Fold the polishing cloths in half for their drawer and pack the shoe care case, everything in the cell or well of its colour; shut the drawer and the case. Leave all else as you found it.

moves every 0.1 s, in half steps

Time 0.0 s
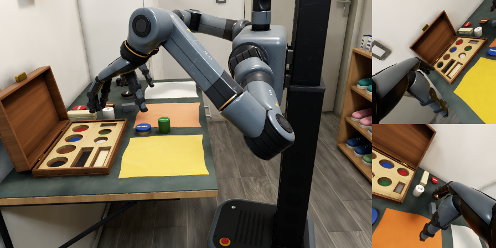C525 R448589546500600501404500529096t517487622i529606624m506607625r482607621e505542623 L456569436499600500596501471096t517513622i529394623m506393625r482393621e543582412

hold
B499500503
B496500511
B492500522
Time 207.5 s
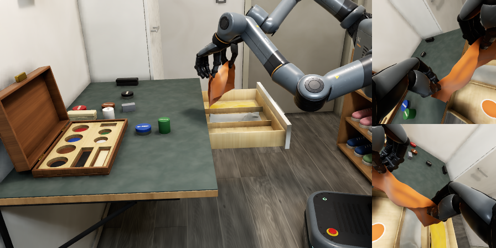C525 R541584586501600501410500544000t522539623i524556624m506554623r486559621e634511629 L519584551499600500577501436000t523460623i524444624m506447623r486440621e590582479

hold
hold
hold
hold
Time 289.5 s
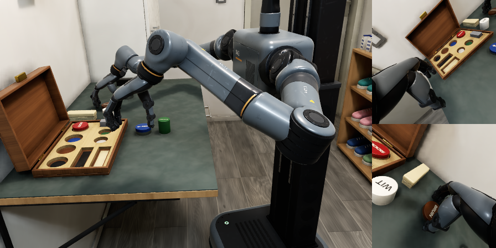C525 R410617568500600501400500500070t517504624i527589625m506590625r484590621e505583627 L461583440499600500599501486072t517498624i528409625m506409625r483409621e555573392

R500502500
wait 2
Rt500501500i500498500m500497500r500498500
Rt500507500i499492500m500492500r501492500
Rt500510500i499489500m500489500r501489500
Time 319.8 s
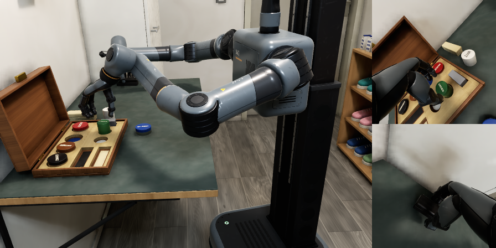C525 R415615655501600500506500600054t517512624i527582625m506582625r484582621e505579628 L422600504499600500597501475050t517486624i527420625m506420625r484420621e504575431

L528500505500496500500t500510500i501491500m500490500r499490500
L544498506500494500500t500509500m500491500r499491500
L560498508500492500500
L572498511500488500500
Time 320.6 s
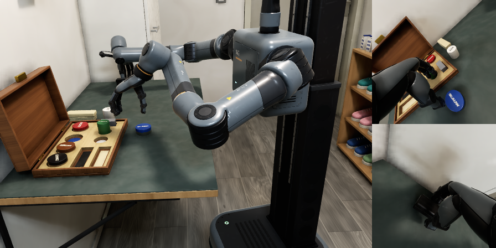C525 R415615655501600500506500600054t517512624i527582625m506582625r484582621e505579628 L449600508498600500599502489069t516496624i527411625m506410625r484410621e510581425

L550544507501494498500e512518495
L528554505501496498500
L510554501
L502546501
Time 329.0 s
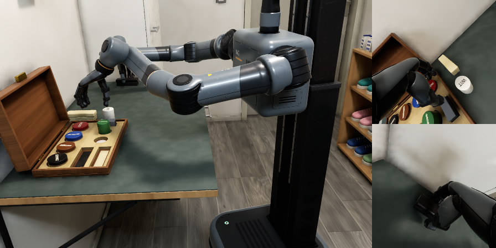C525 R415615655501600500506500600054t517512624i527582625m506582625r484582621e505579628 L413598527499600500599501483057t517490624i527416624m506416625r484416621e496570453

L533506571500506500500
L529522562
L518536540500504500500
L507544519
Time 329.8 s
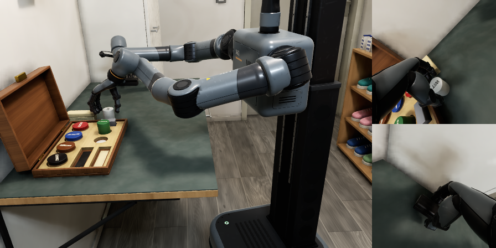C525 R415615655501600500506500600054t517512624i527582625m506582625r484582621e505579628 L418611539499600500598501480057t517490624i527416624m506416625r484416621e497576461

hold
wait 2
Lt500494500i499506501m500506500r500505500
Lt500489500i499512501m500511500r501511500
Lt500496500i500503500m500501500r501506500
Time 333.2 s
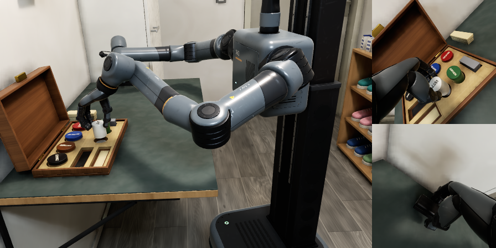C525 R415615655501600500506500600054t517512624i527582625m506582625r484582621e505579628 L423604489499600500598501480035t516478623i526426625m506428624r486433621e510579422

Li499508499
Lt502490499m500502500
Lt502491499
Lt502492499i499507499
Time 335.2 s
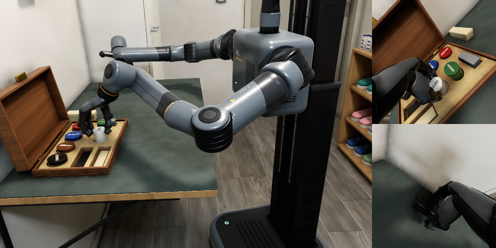C525 R415615655501600500506500600054t517512624i527582625m506582625r484582621e505579628 L423609488499600500598501480037t517480624i526426625m506428625r486433621e511582422

Lt500501500i500498500m500498500r500498500
Lt500502500i500498500m500497500r500497500
Lt500502500i500497500m500496500r500496500
Lt500506500i500495500m500494500r499490500
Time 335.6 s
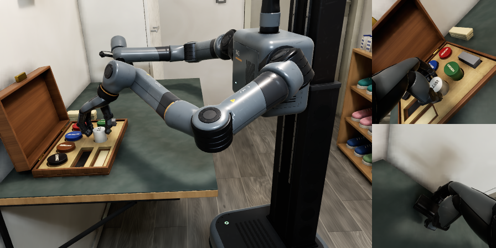C525 R415615655501600500506500600054t517512624i527582625m506582625r484582621e505579628 L423609488499600500598501480041t517482624i526423626m506425625r485430621e511582422

Lt500505500i500496499m500495500r499490500
Li500498499
hold
L500500500
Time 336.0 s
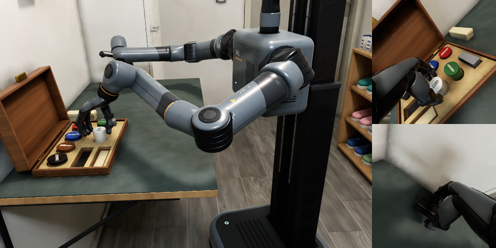C525 R415615655501600500506500600054t517512624i527582625m506582625r484582621e505579628 L422609488499600500598501480050t517487624i527420625m506420625r484420621e511582422

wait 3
L500494500
L500484500
L502470501
L502458499
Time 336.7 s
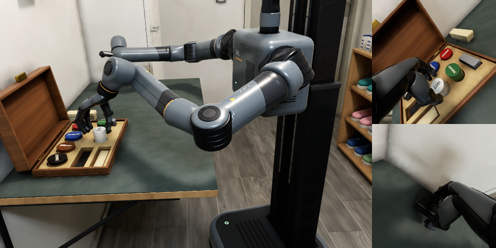C525 R415615655501600500506500600054t517512624i527582625m506582625r484582621e505579628 L423606488499600500598501480050t517487624i527420625m506420625r484420621e511580422

L507450487e499474489
L517450465500502500500e514476471
L528458443500506500500e531482454
L537472425500508500500
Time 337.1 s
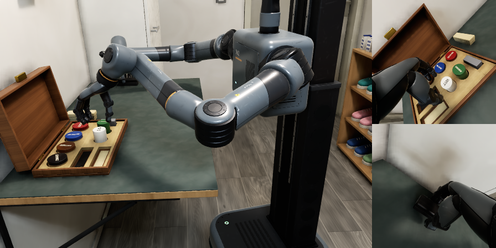C525 R415615655501600500506500600054t517512624i527582625m506582625r484582621e505579628 L426596481499600500598501478050t517487624i527420625m506420625r484420621e514576416

L539482415500506500500
L538488411501506498500
L538488413501508498500
L538488413501508498500
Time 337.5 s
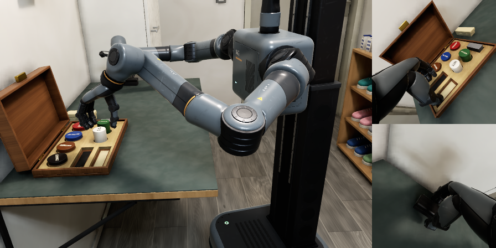C525 R415615655501600500506500600054t517512624i527582625m506582625r484582621e505579628 L435592462499600500596501473050t517487624i527420625m506420625r484420621e527574404

L538488413500506500500
L540488413500506500500
L542488414499508498500
L539488415499508498500
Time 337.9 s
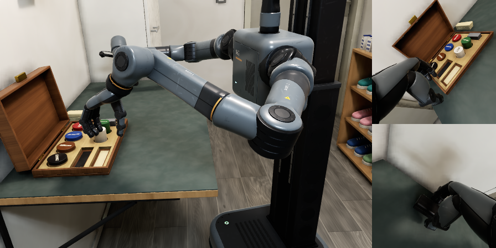C525 R415615655501600500506500600054t517512624i527582625m506582625r484582621e505579628 L444589443499600500595501468050t517487624i527420625m506420625r484420621e543571395

L539486415501506498500
L539482415500506500500e568468479
L539482417500506500500e562466483
L536486420501506498500e554474490
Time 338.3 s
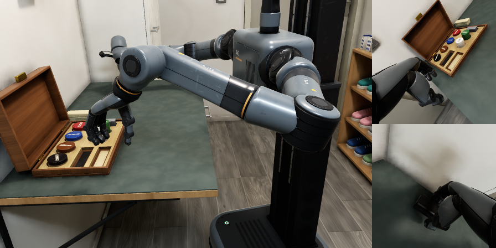C525 R415615655501600500506500600054t517512624i527582625m506582625r484582621e505579628 L453586425498600500593502463050t517487624i527420625m506420625r484420621e558565391

L531490432501506498500e541480494
L525494445e532480496
L517496461498504499500
L511494474
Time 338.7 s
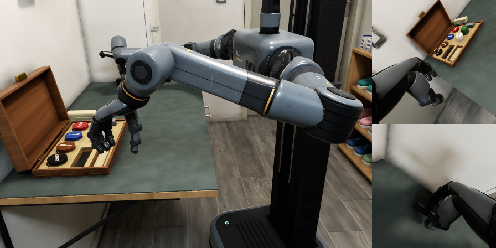C525 R415615655501600500506500600054t517512624i527582625m506582625r484582621e505579628 L458584412498600500591502459050t517487624i527420625m506420625r484420621e565561390

L506496485
L502500494501500498500
L500500500
L500500500
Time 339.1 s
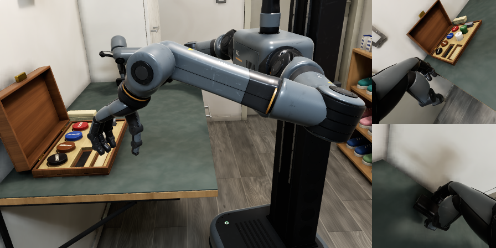C525 R415615655501600500506500600054t517512624i527582625m506582625r484582621e505579628 L459584410499600500591501459050t517487624i527420625m506420625r484420621e566561390

hold
Rt500505500i500495500m500494500r501494500
Rt500510500i499489500m500489500r501489500
Rt500511500i499488500m500488500r501488500
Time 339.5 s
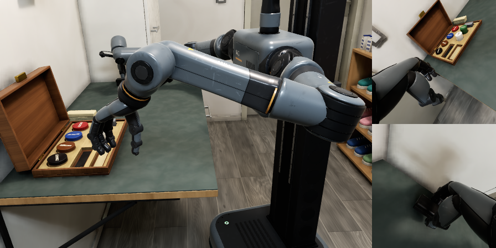C525 R415615655501600500506500600041t517518624i526575625m506575625r485575621e505579628 L459584410499600500591501459050t517487624i527420625m506420625r484420621e566561390

Rt500502500i500498500m500499500r501494500
Rt501510498i500494499m500497499r500496500
Rt502520495i499489497m500494498r500495500
Rt503528492i499484496m500490497r500494499
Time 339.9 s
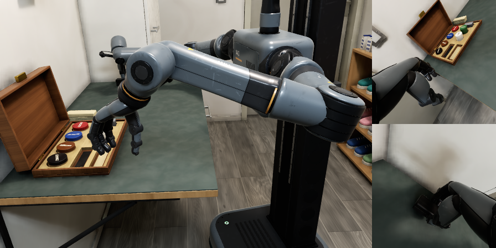C525 R415615655501600500506500600031t517523623i526571625m506571624r485570621e505579628 L459584410499600500591501459050t517487624i527420625m506420625r484420621e566561390

Rm500492498r500496499
R500494500i499485496m500492498r500496499
R500482500t502524493i499486496
R500466500t501522494i499487497m500493498
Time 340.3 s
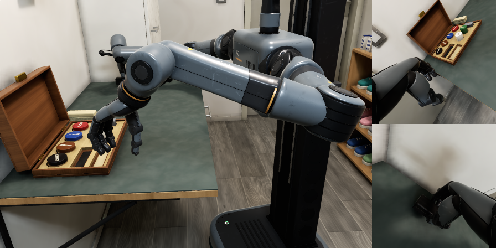C525 R415612655501600500506500600031t517523623i526570624m506570624r485570621e504578628 L459584410499600500591501459050t517487624i527420625m506420625r484420621e566561390

R502450501t501520494i499488497m500494498
R502436492t501519496i499489498r500497499
R500424477500496500500t501517496i499490498m500495499
R500434452500488500500t501516496i499491498
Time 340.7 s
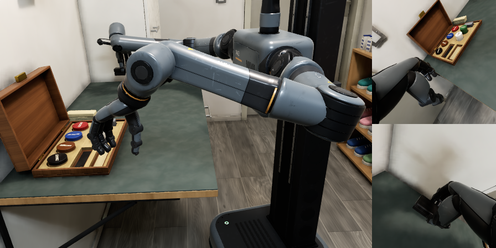C525 R415598652501600500504500600031t517523623i526570625m506570624r485570621e503574628 L459584410499600500591501459050t517487624i527420625m506420625r484420621e566561390

R500460421500480500500t501515496m500496499r500498500e501488504
R499484402501476498500t501514497i499492498
R499494396499474498500i499493498
R496500391498474499500r500497499e496492499
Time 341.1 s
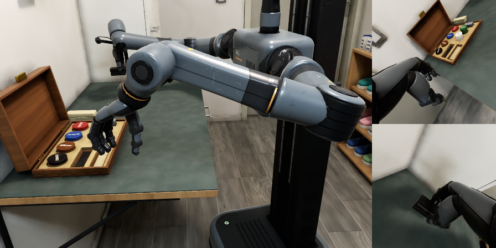C525 R415594630501600500485500599031t517523623i526570624m506570625r485570621e503574628 L459584410499600500591501459050t517487624i527420625m506420625r484420621e566560390

R495502393498474499500t501515497i499492499e495470503
R498502392498474499500t501516496i499491498e492466500
R502500393498474499500t501517496e488462497
R504502393498474499500t501516496e485458494
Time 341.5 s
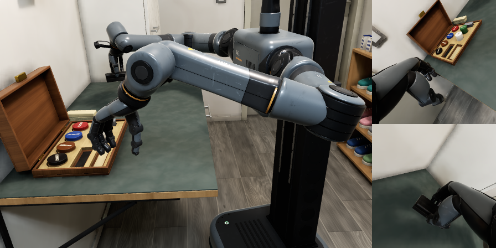C525 R415594606501600501466500594031t517523623i526570625m506570624r485570621e501567628 L459584410499600500591501459050t517487624i527420625m506420625r484420621e566560390

R504502391498474499500i499492498e479470486
R502502391498474499500e471486478
R500502392498474499500e466488472
R499500396500474500500e463496467
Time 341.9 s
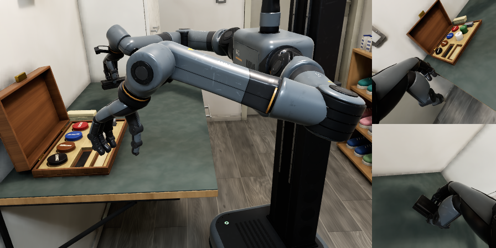C525 R415595583501600501448500585031t517523623i526570625m506570624r485570621e495562624 L459584410499600500591501459050t517487624i527420625m506420625r484420621e566560390

R499496396500474500500e466496466
R499498394498474499500e463492461
R499498394498474499500e462494457
R500500392498474499500e461492452
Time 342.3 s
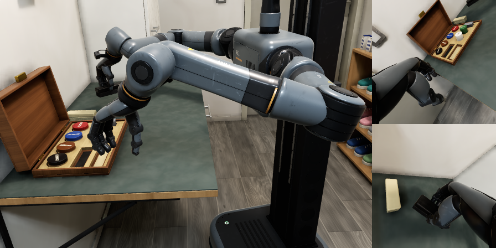C525 R415595559502600501432500573031t517523623i526570625m506570624r485570621e487561615 L459584410499600500591501459050t517487624i527420625m506420625r484420621e566560390

R498500390499474502500e464492449
R498498390499474502500e464498443
R500498392498474499500e465500439
R501498395498474499500e469504438
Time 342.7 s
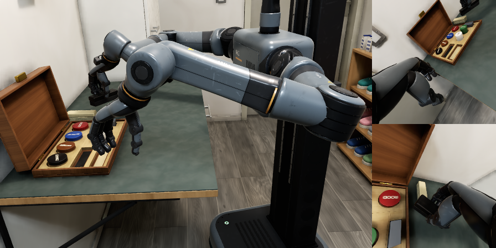C525 R415595535501600501419500558031t517523623i526570625m506570624r485570621e479560602 L459584410499600500591501459050t517487624i527420625m506420625r484420621e566560390

R501500395500474500500e472504435
R499500394499474502500e473498431
R498498392498476501500
R498498390498474499500
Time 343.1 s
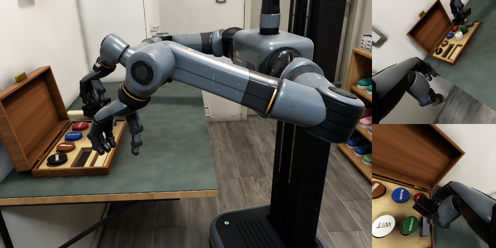C525 R415595510501600501409500541031t517523623i526570625m506570624r485570621e473561586 L459584410499600500591501459050t517487624i527420625m506420625r484420621e566561390

R498498392500474500500
R499498396499474502500
R499500396498474501500e495488426
R497500396498474501500
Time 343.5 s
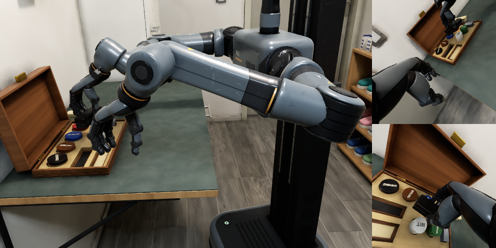C525 R415594487501600502403500522031t517523623i526570625m506570624r485570621e471559568 L459584410499600500591501459050t517487624i527420625m506420625r484420621e566561390

R497498396498474501500
R498502398498476501500
R499506404499476502500
R498520423499480502500
